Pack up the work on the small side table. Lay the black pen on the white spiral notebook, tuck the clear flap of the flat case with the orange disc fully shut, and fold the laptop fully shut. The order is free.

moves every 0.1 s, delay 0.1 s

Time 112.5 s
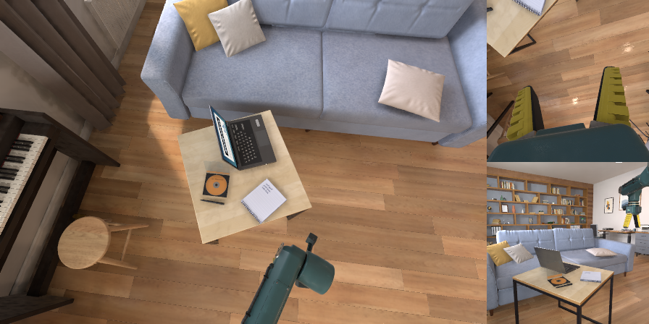C569 R542699236500600500600500490092e493629181

hold
B503500500
B512500500
B524500500
B535499500
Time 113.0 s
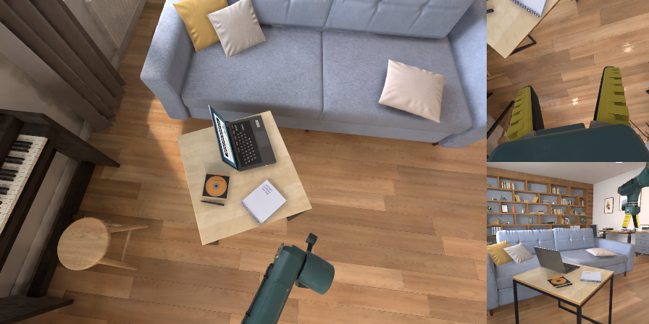C569 R542699236500600500600500490092e493629179

B545499501
B553500501
B559499500
B563499500
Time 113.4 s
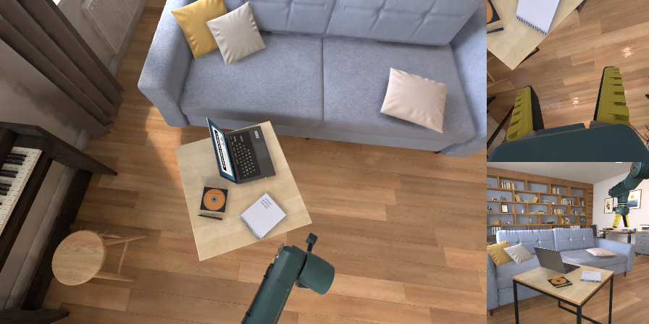C569 R542699236500600500600500490092e492629177

B564499501
B562499501
B559500500
B554499500
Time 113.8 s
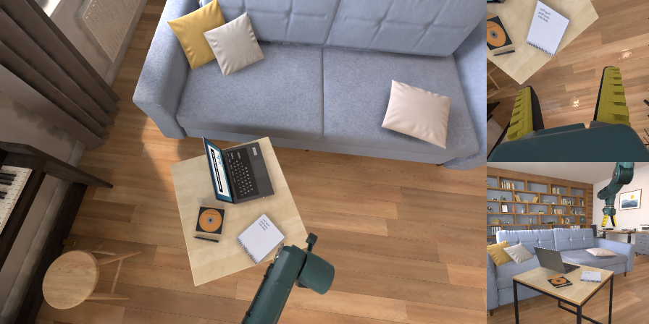C569 R542699236500600500600500490092e492629178

B546499501
B537500501
B526499500
B513499500
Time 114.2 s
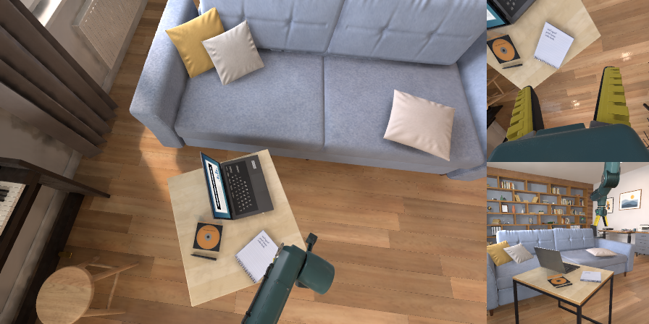C569 R542699236500600500600500490092e493629180

hold
hold
hold
hold
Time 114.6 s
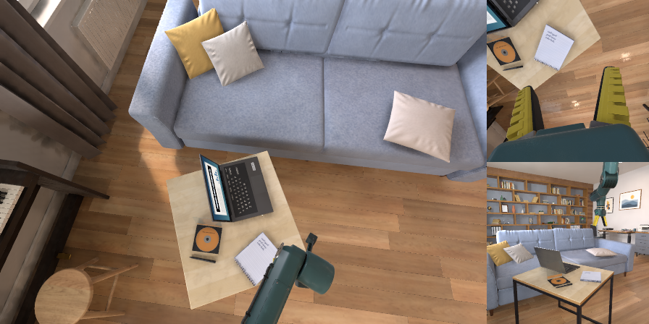C569 R542699236500600500600500490092e493629181

hold
R491499500500496500460
R480499500500491500460
R465499500500484500460
R453497501500479500464
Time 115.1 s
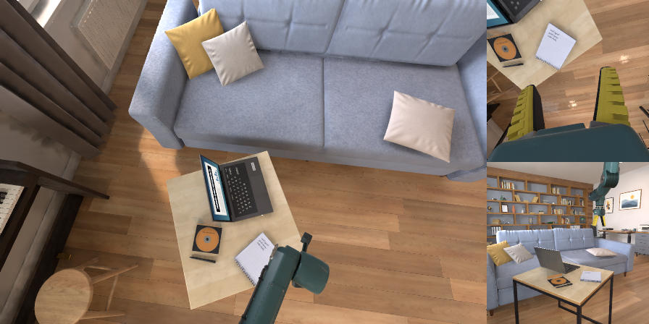C569 R533698236500600500600500504069e491628175

R446497499500476501500
R445497499500474501500
R446496499500474501500
R448496500500474501500
